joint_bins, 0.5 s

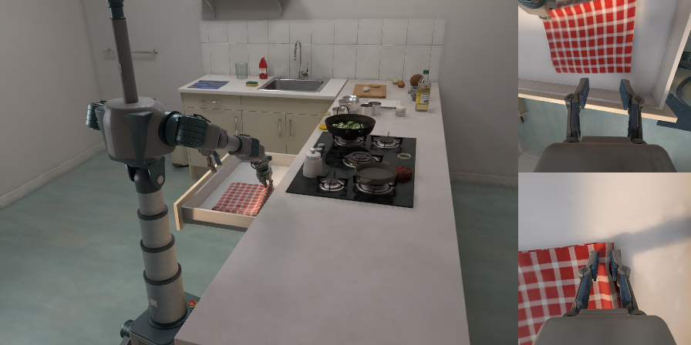R joints 63 11 -101 34 -110 31 -151, 686 -154 783, 49 9 -87, 17 -98 0, 20. L joints 68 20 -87 113 -125 84 11, 407 -35 983, 24 -17 -96, -96 -19 -21, 51. Torso joints 478. Base. Camera -1075 -1161 1792, 78 47 -42, 50 -87 -4

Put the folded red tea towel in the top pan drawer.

129 129 127 131 126 129 132 32 128 128 128 128 128 128 128 135 128 128 128 128
